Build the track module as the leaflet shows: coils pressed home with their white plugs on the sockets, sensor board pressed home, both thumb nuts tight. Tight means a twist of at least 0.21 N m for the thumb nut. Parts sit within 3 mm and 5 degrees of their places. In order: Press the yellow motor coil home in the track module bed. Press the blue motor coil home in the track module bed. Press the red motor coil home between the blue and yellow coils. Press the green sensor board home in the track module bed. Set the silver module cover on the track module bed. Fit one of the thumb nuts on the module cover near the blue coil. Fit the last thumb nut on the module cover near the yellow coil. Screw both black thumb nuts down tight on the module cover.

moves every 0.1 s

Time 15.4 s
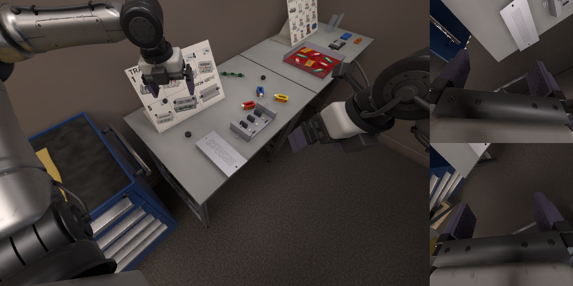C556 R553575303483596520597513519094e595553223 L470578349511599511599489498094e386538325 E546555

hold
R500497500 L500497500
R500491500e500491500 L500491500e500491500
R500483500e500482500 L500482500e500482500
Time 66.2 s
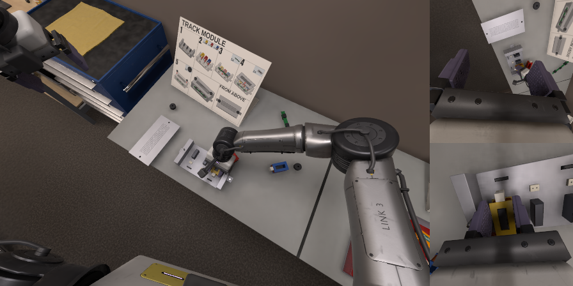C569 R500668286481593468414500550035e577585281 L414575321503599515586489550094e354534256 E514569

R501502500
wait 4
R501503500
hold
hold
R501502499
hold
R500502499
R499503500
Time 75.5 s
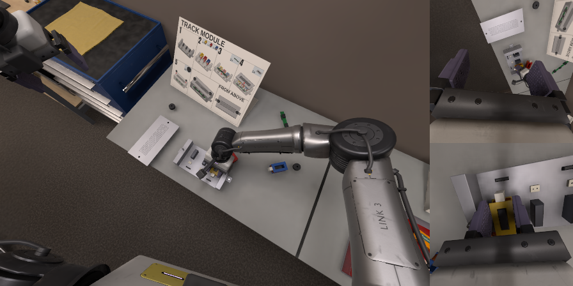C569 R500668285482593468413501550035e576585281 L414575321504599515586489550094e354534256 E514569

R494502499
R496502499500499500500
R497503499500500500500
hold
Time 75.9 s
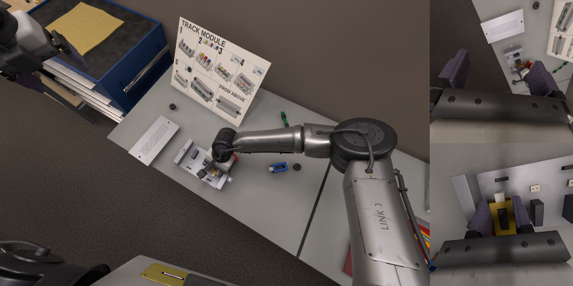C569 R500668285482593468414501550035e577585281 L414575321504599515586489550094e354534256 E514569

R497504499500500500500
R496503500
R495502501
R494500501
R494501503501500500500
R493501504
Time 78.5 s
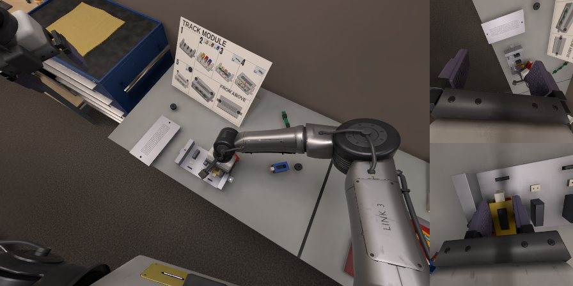C569 R501668285482593468413500550035e578585281 L413574321503599515586490550094e355534256 E514569

R508502501
R506503501500501499500
R504503501
R502503500500501499500
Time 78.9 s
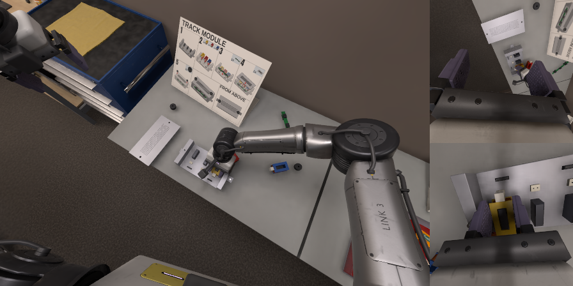C569 R501668285482593468413500550035e578585281 L413575321503599515586489550094e355534256 E514569

R501502500
R500502499
R499502499500500499500
R498503499500499499500
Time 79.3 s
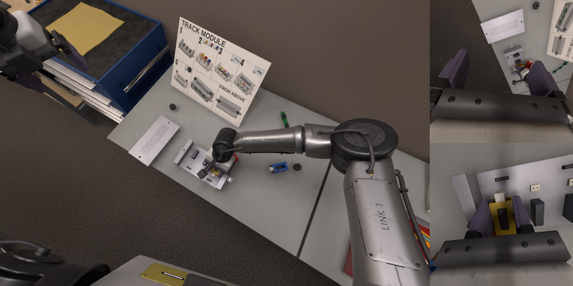C569 R500668285482593468414501550035e577585281 L414575321504599515586489550094e354534256 E514569

hold
R499502499
hold
R500502498
hold
R501502497
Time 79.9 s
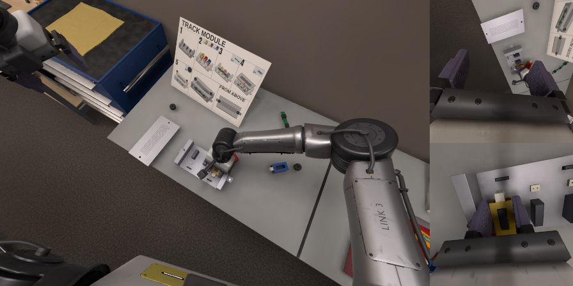C569 R500668285483593469413500550035e577585281 L414575321504599515586489550094e354534256 E514569

R502503497
R502503496
R503503495
R503503494
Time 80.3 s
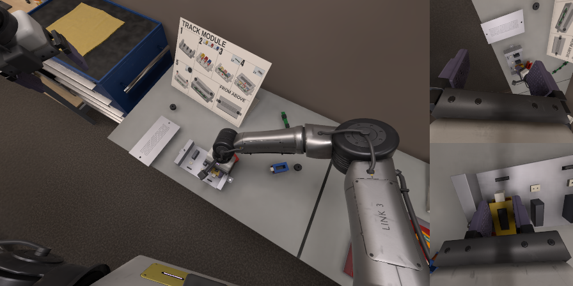C569 R501668285482593469413500550035e578585281 L413574321503599515586489550094e355534256 E514569

R504503493
R504503492
R504503491
R503504493
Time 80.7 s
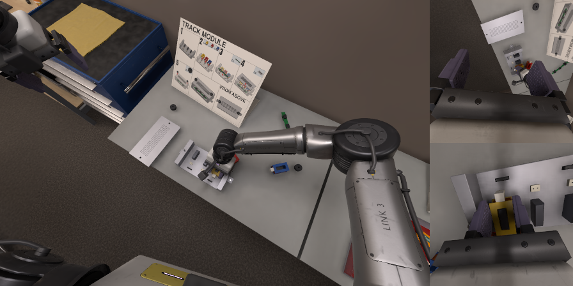C569 R501668285482594470413500550035e578585280 L413574321503599515586489550094e355534255 E514569

R502504494
R501505496
R500504498
R500504499
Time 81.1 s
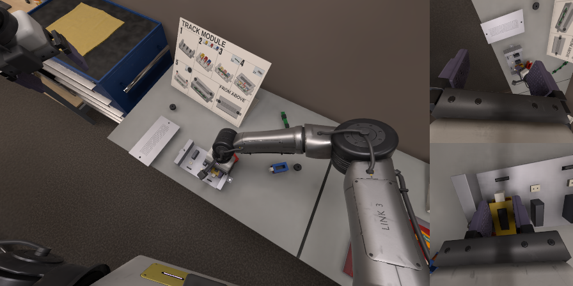C569 R500668285482593469413500550035e577585281 L414575321504599515586489550094e354534256 E514569

R499504500500501499500
R499503500
hold
R499502500
hold
R499502499
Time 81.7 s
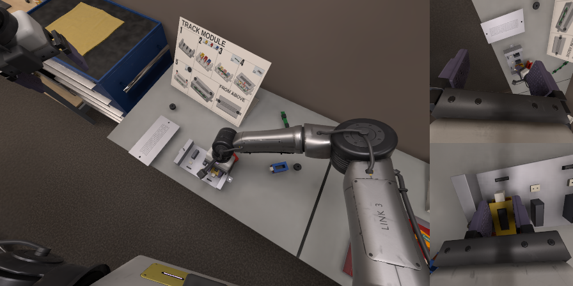C569 R500668285483593468414501550035e577585281 L414575321504599515586489550094e354534256 E514569

R498502498
R498502498500499500500
R497502498
R496502497
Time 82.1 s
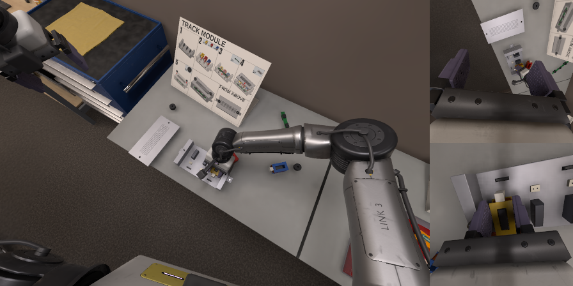C569 R500668285483593469413501550035e577585281 L414575321504599515586489550094e354534256 E514569

hold
R496502497500500500500
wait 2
R496498497
R496491497
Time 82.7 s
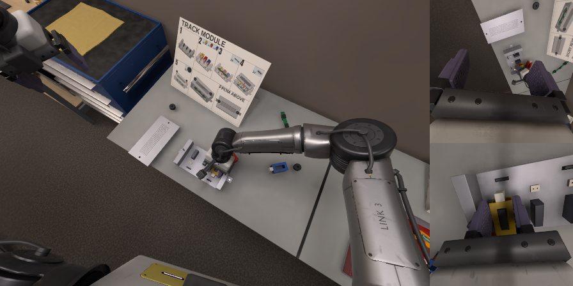C569 R500668285483593469414501550035e577585281 L414575321504599515586489550094e354534256 E514569

R497479497
R497469497
R497461497
R498457498
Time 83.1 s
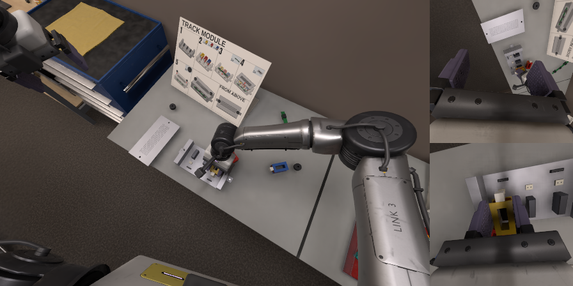C569 R500656284483593469413501550035e579578282 L414575321504599515586489550094e354534256 E514569

R500462500
R500471500
R499482500e502487500
R499490500e501492500
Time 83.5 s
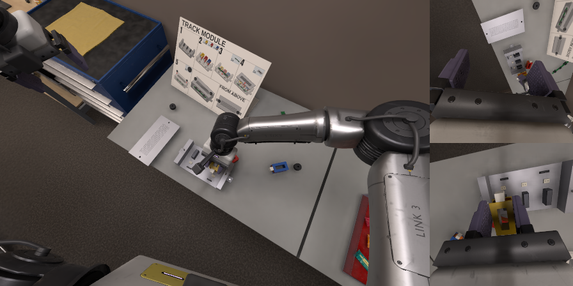C569 R499644284483593469413501550035e581570282 L414575321504599515586489550094e354534256 E514569

R500502500e500500500
R501513500e499507500
R500526500e495515501
R499535500
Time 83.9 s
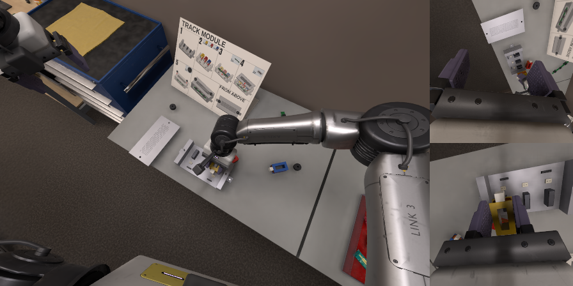C569 R499649285483593469413501550035e580573282 L414575321504599515586489550094e354534256 E514569

R500535499
R500527500
R500519501
R500511501
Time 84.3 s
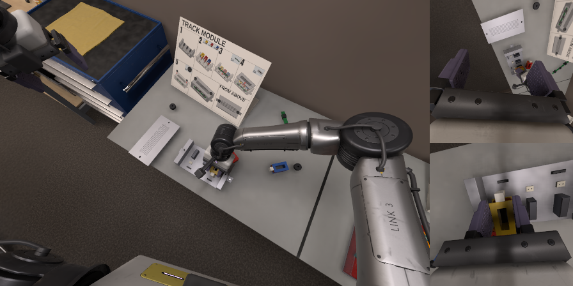C569 R499661284483593468413501550035e578581282 L414574321503599515586489550094e354534256 E514569

R500505500
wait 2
R500499500
R499495501
R493489505
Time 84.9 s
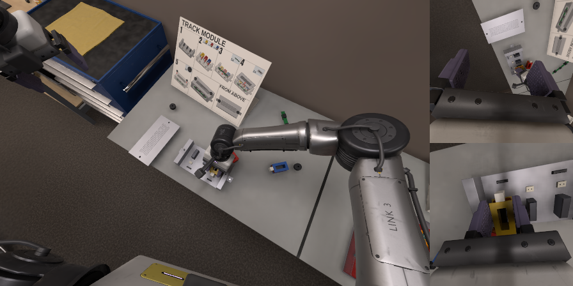C569 R499661285483593469413501550035e578581282 L414575321504599515586489550094e354534256 E514569

R487485509
R480487513
R476492515
R475496515500501500500
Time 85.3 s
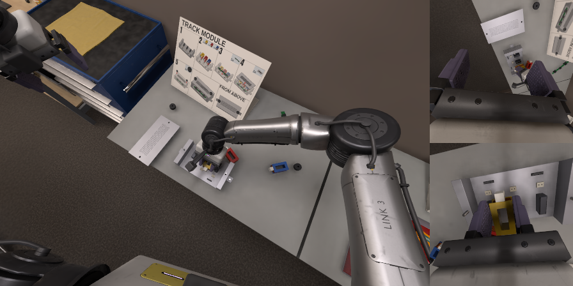C569 R491656290483593468413501550035e571580284 L414574321503599515586489550094e354534256 E514569

R475499516
R475501516
R475502515e473504503
R479505513e475505502
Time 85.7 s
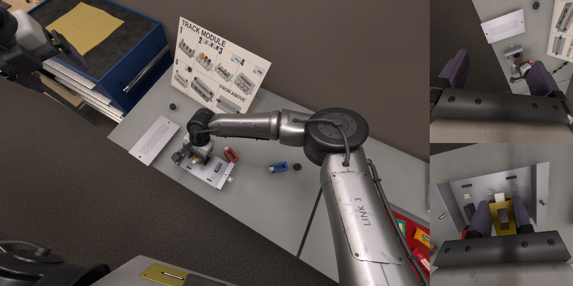C569 R480656296483593468414501551035e560582285 L414575321503599515586490550094e355534256 E514569

R485507510e480506501
R492507506
R496505503
R499503501
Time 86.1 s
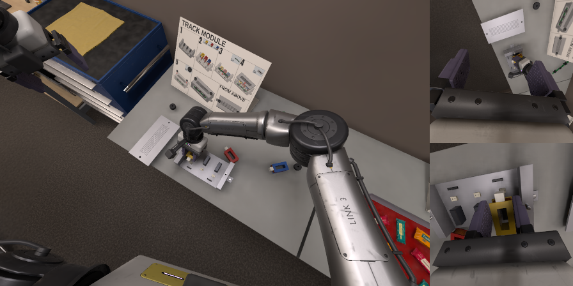C569 R476659299483593468414501551035e554584285 L414575321503599515586489550094e354534256 E514569

hold
R500500500
hold
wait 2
R501500501
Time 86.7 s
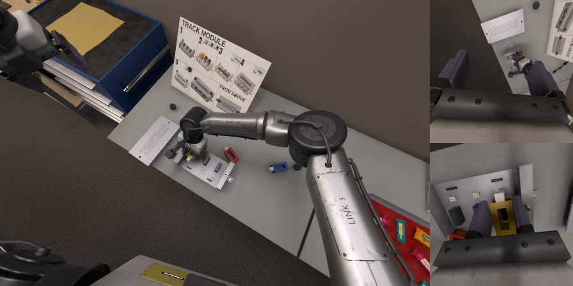C569 R476660299483593469414501551035e554585285 L414575321504599515586489550094e354534256 E514569

R501501501498500501500
R501503501497501502500
R500504501
R500505500500500500500
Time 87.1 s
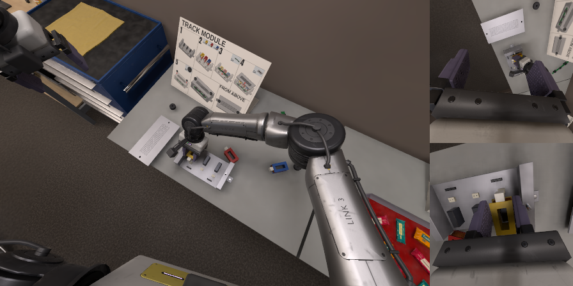C569 R476661300481592466414501551035e554587285 L414575321504599515586489550094e354534256 E514569

R500505500
R500505500
R500505500
R500505500
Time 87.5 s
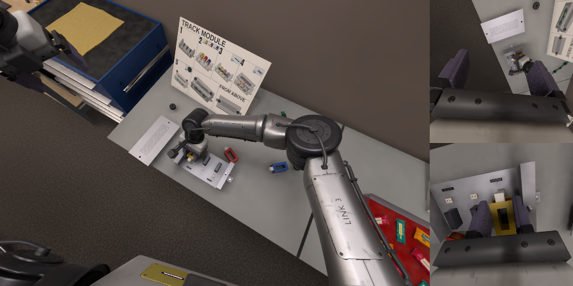C569 R476663300481592466414501551035e553588285 L414575321504599515586489550094e354534256 E514569

R500505500
R500505500
R500505500
R500505500
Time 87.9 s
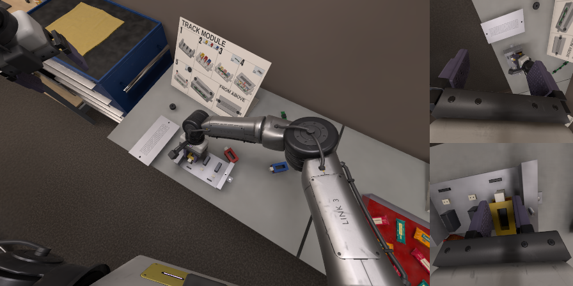C569 R476666300481592466414501551035e553589284 L414575321504599515586489550094e354534256 E514569

R500505500
R500505500
R500505500
R500505500
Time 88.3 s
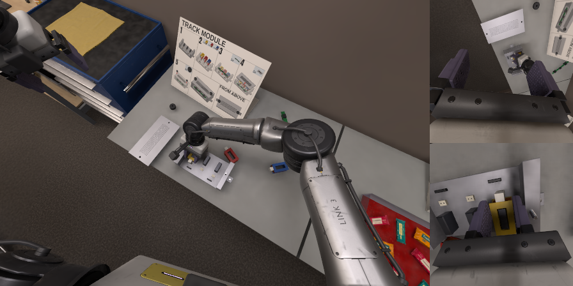C569 R476668300481592466414501551035e552591284 L414575321504599515586489550094e354534256 E514569

R500505500
R500506500
R500508500
R500511500
R500512500
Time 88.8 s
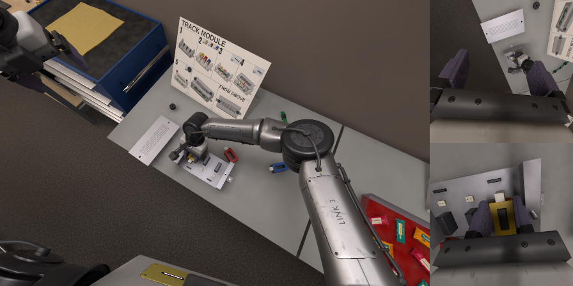C569 R476669300481593467414501551035e552591284 L414575321504599515586489550094e354534256 E514569

R499499500500500500500
R500499500
hold
hold
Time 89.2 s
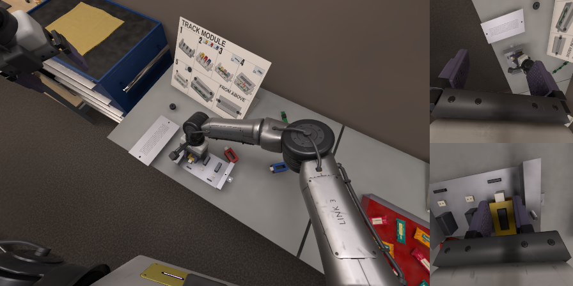C569 R476668300481592467414501551035e552591284 L414575321504599515586489550094e354534256 E514569

hold
hold
R500498500
R500497500
hold
hold
R500500500
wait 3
R500500500500500500510
R500500500500500500505
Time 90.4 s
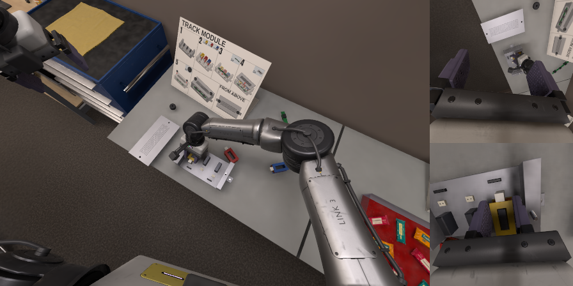C569 R476668300481592467414501551035e552592284 L414575321504599515586489550094e354534256 E514569

hold
hold
hold
hold
R500497500
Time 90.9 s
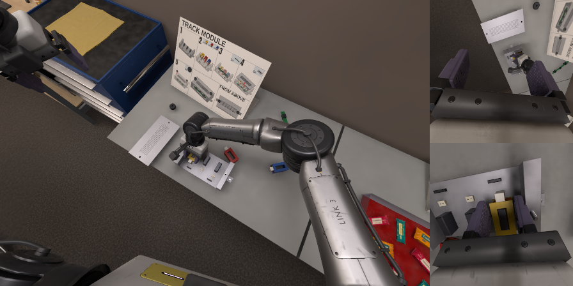C569 R476668299481592467414501551040e552591284 L414575321504599515586489550094e354534256 E514569

R500488500
R502480500500501500500
R508474500500503500500
R516475498500509500500
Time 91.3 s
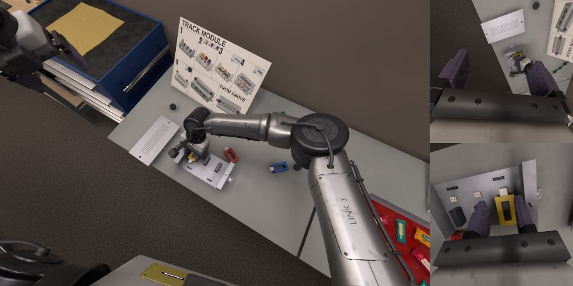C569 R478659299480592468416501554040e556587285 L414575321504599515586489550094e354534256 E514569

R527481497500519501500
R533488496500528501500
R533494496499534500500
R529497497499537500518
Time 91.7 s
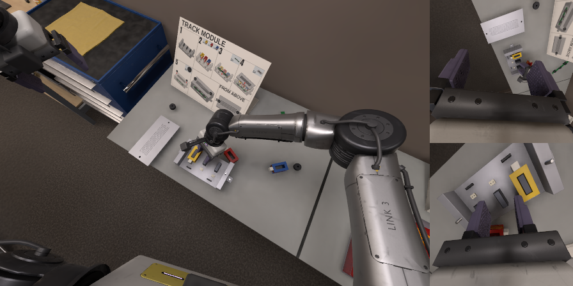C569 R492655298468592479447501585040e574579283 L414575321504599515586489550094e354534256 E514569

R526498498500538501500e536482490
R525498499500539501500e529480491
R524499499499540500500e525483491
R523500499499540500500e523491490
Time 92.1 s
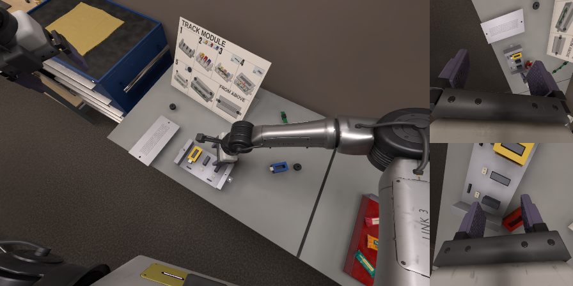C569 R502654297461592501502500600058e588572279 L414575321504599515586489550094e354534256 E514569

R523500499500540500500e524500488
R523500500500541500500
R523501500500542500500
R523501500500541500500
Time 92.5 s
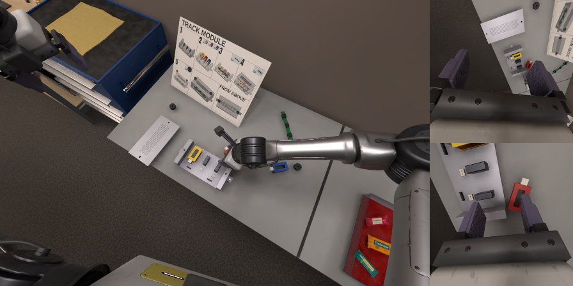C569 R512654297468592523559500581058e599576273 L414574321504599515586489550094e354534256 E514569

R523501499500541500500e516524485
R523501499501541500500e512522487
R523501499501541500500e510521488
R524501498500541500500e506519490
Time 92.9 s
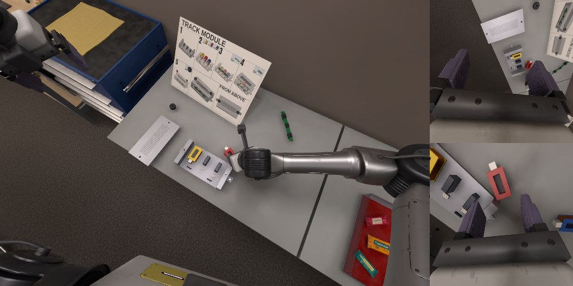C569 R523654297487592538595500532058e605586267 L414575321504599515586489550094e354534256 E514569

R524501497500541500500e504517492
R525501497500541500500e502515493
R525501496500541500500e501514494
R526501496500541499500e501514494
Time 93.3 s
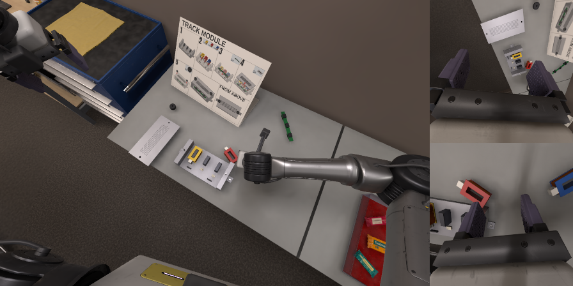C569 R534655295511592538596500472058e607592263 L414575321504599515586489550094e354534256 E514569

R526502495500540499500e500514494
R527502495500539499500e503513492
R529503495500539499500e505512490
R531505494500538500500e508511487
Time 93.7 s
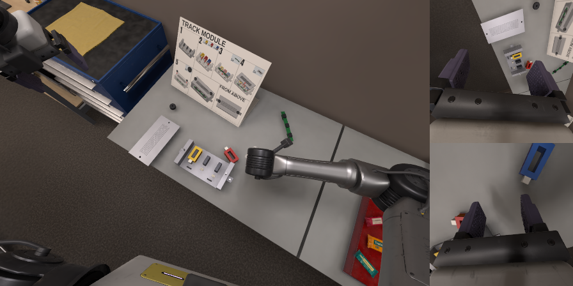C569 R546656293531592525564500423058e608598259 L414575321504599515586489550094e354534256 E514569

R533506493501537500500e510508486
R534508493500533499500e512508484
R532510495500525499500e513506483
R527511497500516500500
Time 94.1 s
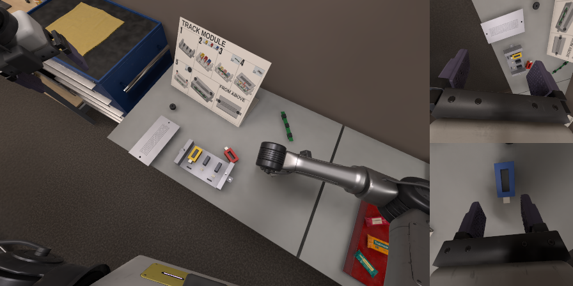C569 R560660291540591510525500403058e613602252 L414575321504599515586489550094e354534256 E514569

R518511498500508500500
R510509499500503500500
hold
hold
